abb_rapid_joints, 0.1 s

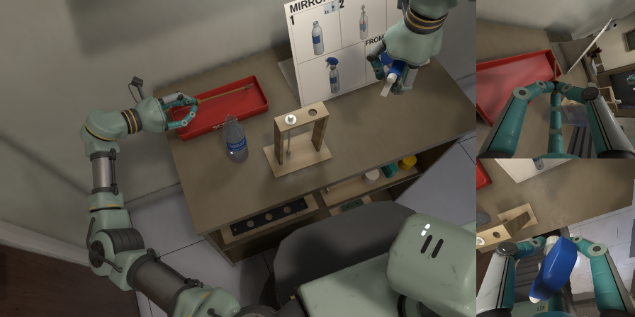R joints 126 44 -99 110 -101 118 -16, 416 -210 289, 0 0 -100, -74 -67 0, 27, tips 0 -25 146, 18 10 146, -17 9 146. L joints 59 42 -42 66 -86 85 -93, 631 205 137, 24 -89 -39, 8 -38 92, 6, tips 0 10 146, 10 -5 146, -10 -6 146. Torso joints 356. Base. Camera 83 176 883, 42 -5 -90, -32 -94 -10
T_ROB_R: MoveAbsJ [125.9,44.3,-99.4,110.2,-100.7,118.3,-16.4], vmax, fine, tool0;
T_ROB_R: g_MoveTo 27.2;
T_ROB_R: Set_thumb [0.0,-24.8,145.5];
T_ROB_R: Set_index [18.1,10.0,145.6];
T_ROB_R: Set_middle [-16.8,9.5,146.1];
T_ROB_L: MoveAbsJ [58.6,41.7,-42.5,66.3,-85.6,84.6,-93.5], vmax, fine, tool0;
T_ROB_L: g_MoveTo 5.9;
T_ROB_L: Set_thumb [0.0,9.8,146.1];
T_ROB_L: Set_index [9.7,-5.4,146.0];
T_ROB_L: Set_middle [-10.2,-6.0,146.4];
Set_torso [356.4];
Set_base [0.0,0.0,0.0];

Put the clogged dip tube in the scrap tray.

T_ROB_R: g_MoveTo 12.3;
T_ROB_R: Set_thumb [0.5,5.5,128.1];
T_ROB_R: Set_index [-13.0,-15.0,118.6];
T_ROB_R: Set_middle [11.1,-8.7,127.0];
T_ROB_L: MoveAbsJ [58.4,40.7,-42.4,63.9,-84.9,85.1,-94.7], vmax, fine, tool0;
T_ROB_L: g_MoveTo 0.0;
T_ROB_L: Set_thumb [0.0,-4.4,138.1];
T_ROB_L: Set_index [-8.1,3.8,134.0];
T_ROB_L: Set_middle [9.5,5.2,132.5];
Set_base [0.1,0.1,0.0];
